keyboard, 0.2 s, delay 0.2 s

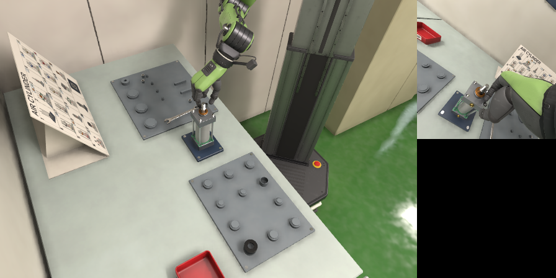R 15 721 744, 0 100 3, -87 2 -49, 10, tips 15 29 124, 16 65 126, 6 44 74, -10 40 66. Base. Camera 881, 2 77 64, 100 -3 0

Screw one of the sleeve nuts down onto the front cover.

> x8 thumb 0 3 0 index 0 -4 0
